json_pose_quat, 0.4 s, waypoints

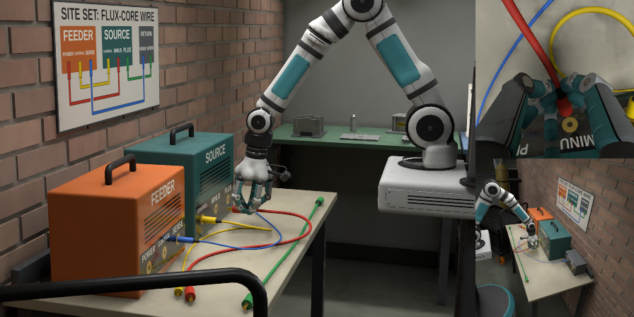R 531 24 859, 12 0 -99, 93 34 11, 16, tips 0 -10 144, 17 0 145, 17 16 143, -13 6 145, -4 -1 140. Base. Camera 58 1761 1359, 27 -94 -20, -96 -28 1
{"arm": {"position": [0.531, 0.024, 0.859], "rotation": [0.052, 0.571, 0.818, 0.033], "gripper": 0.016, "thumb": [0.000, -0.010, 0.144], "index": [0.017, 0.000, 0.145], "middle": [0.017, 0.016, 0.143], "ring": [-0.013, 0.006, 0.145], "little": [-0.004, -0.001, 0.140]}, "base": [0.000, 0.000, 0.000]}

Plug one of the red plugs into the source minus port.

{"arm": {"position": [0.545, 0.024, 0.853], "rotation": [0.053, 0.574, 0.816, 0.036], "thumb": [0.000, 0.013, 0.126], "index": [-0.021, 0.007, 0.114], "middle": [-0.006, -0.008, 0.121], "ring": [0.015, -0.020, 0.113], "little": [0.021, 0.007, 0.117]}}
